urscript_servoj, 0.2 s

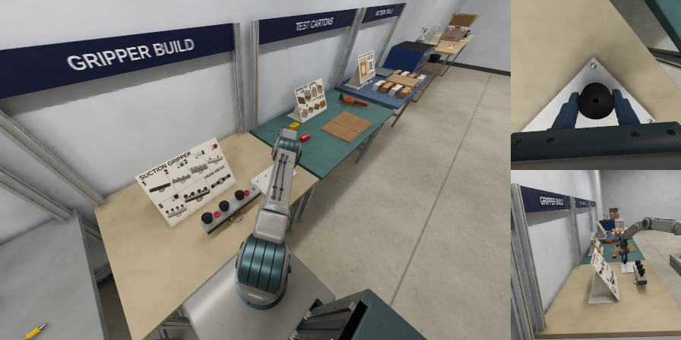R joints 58 78 9 43 -10 60 -11, 465 -573 39, 0 0 -100, -64 -77 0, 46. Torso joints 614. Base. Camera -17 96 826, 51 -46 -73, -67 -74 0
servoj([1.0104, 1.3633, 0.1559, 0.7424, -0.1754, 1.0425, -0.1937])
rq_move(147)
set_torso([0.614])
set_base([0.000, 0.000, 0.0000])

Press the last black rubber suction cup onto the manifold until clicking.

servoj([1.0120, 1.3282, 0.1552, 0.7829, -0.1742, 1.0369, -0.1900])
rq_move(171)
